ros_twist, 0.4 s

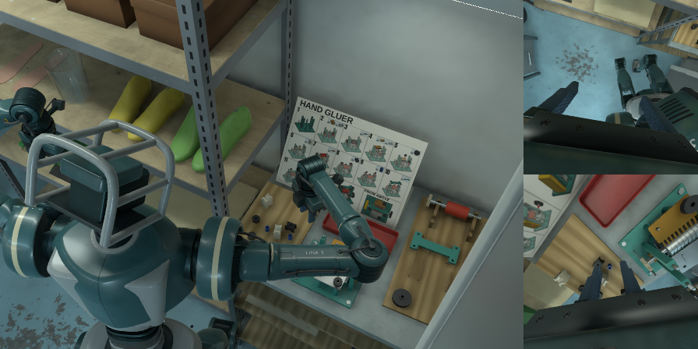R 374 -384 130, 0 0 -100, -79 -61 0, 33. L 229 221 432, 0 0 -100, -34 -94 0, 110. Base. Camera -501 -402 1421, 61 10 -79, 14 -99 -2

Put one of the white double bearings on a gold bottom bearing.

right_twist: {linear: {x: -0.013, y: 0.075, z: -0.017}, angular: {x: -0.01, y: -0.01, z: 0.69}}
right_gripper: {position: 0.033}
left_twist: {linear: {x: 0.000, y: 0.000, z: 0.000}, angular: {x: 0.00, y: 0.00, z: 0.00}}
left_gripper: {position: 0.110}
cmd_vel: {linear: {x: 0.000, y: 0.000}, angular: {z: 0.000}}
